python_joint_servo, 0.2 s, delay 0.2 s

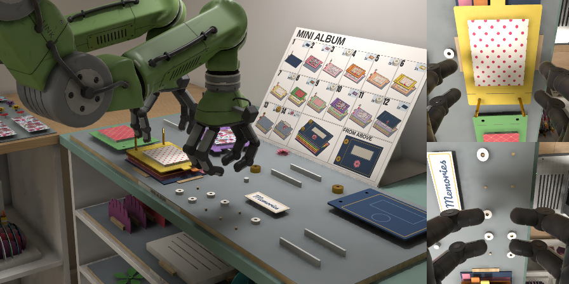R joints -11 -38 58 86 130 133 -38, 366 -147 889, 0 -1 -100, -100 2 0, 23, tips 18 -20 131, 18 20 131, -18 19 130, -18 -19 130. L joints -15 -33 66 71 47 -130 59, 403 109 892, 0 0 -100, -100 6 0, 85, tips 18 51 147, 18 -51 147, -18 -51 147, -18 51 147. Torso joints 786. Base. Camera -225 -936 1277, 55 77 -32, 81 -58 1
right.servo_j([-0.186, -0.672, 1.012, 1.501, 2.267, 2.330, -0.661])
right.gripper.move(0.023)
right.move_thumb(0.018, -0.020, 0.131)
right.move_index(0.018, 0.020, 0.131)
right.move_middle(-0.018, 0.019, 0.130)
right.move_ring(-0.018, -0.019, 0.130)
left.servo_j([-0.268, -0.577, 1.144, 1.235, 0.818, -2.266, 1.024])
left.gripper.move(0.085)
left.move_thumb(0.018, 0.051, 0.147)
left.move_index(0.018, -0.051, 0.147)
left.move_middle(-0.018, -0.051, 0.147)
left.move_ring(-0.018, 0.051, 0.147)
torso.move(0.786)
base.move(0.000, 0.000, 0.000)

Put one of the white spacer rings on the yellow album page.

right.servo_j([-0.490, -0.598, 0.981, 1.435, 2.310, 2.287, -0.209])
right.move_thumb(0.018, -0.020, 0.130)
right.move_index(0.018, 0.020, 0.130)
left.servo_j([-0.125, -0.570, 1.099, 1.340, 0.912, -2.402, 0.465])
left.gripper.move(0.086)
left.move_index(0.018, -0.052, 0.146)
left.move_middle(-0.018, -0.052, 0.147)
left.move_ring(-0.018, 0.052, 0.147)
torso.move(0.784)
